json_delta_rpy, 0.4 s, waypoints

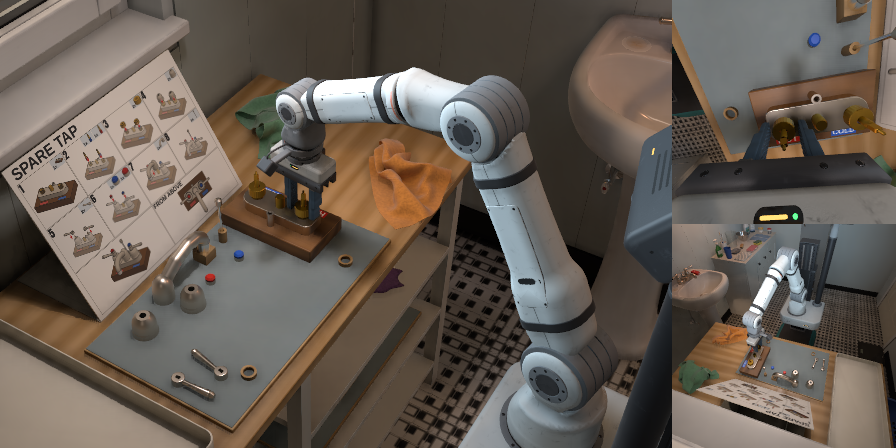R 602 -93 86, 1 0 -100, 100 -7 0, 39. Base. Camera -123 968 1215, 39 -63 -67, -84 -54 1

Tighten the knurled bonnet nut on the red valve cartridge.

{"arm": {"position": {"x": 0.8, "y": -0.3, "z": -0.3}, "rotation": {"roll": 0.0, "pitch": 0.0, "yaw": 6.5}, "grip": 0.17}, "base": {"forward": 0.3, "left": 0.0, "turn_left": 0.0}}
